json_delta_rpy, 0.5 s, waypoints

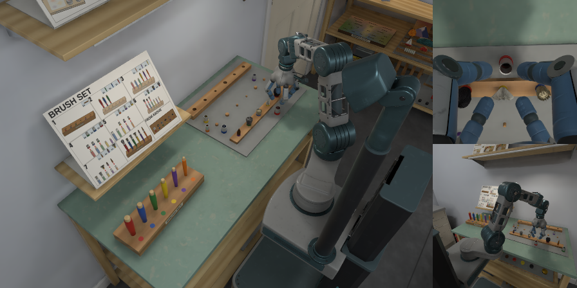R 413 -374 114, 0 0 -100, 73 69 0, 50, tips 0 -35 158, 34 0 158, 0 35 158, -35 0 157. Base. Camera -86 751 1184, 39 -52 -76, -80 -60 0

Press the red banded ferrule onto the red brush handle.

{"arm": {"position": {"x": -1.7, "y": 3.1, "z": -75.0}, "thumb": {"thumb_x": 0.0, "thumb_y": 0.1, "thumb_z": 0.0}, "index": {"index_x": 0.4, "index_y": 0.0, "index_z": 0.1}, "middle": {"middle_x": 0.0, "middle_y": -0.2, "middle_z": 0.0}, "ring": {"ring_x": -0.1, "ring_y": 0.0, "ring_z": 0.1}}}
